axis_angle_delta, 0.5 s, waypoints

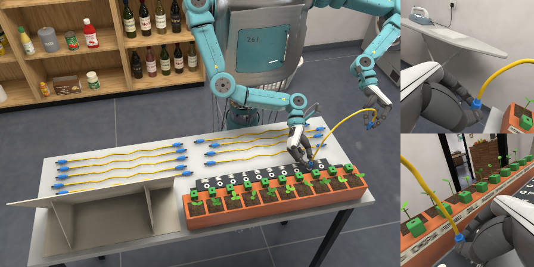R 550 58 53, 73 39 -56, 48 -88 2, 1, tips 15 36 124, 16 59 124, 7 45 62. L 504 283 154, 60 -56 -58, -69 -73 -1, 3, tips 19 -33 124, 18 -57 125, 7 -45 62. Base. Camera 1208 -446 987, -68 12 -72, 19 98 -1

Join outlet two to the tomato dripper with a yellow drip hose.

right position: -0.2 0.0 -0.2; gripper: 0.0; thumb: 0.2 1.6 -0.6; index: 0.2 -1.6 -0.6; middle: 0.0 0.0 -0.1
left position: 0.0 0.0 0.0; gripper: 0.0; thumb: 0.1 -1.7 -0.6; index: 0.1 1.6 -0.6; middle: 0.0 0.0 0.0
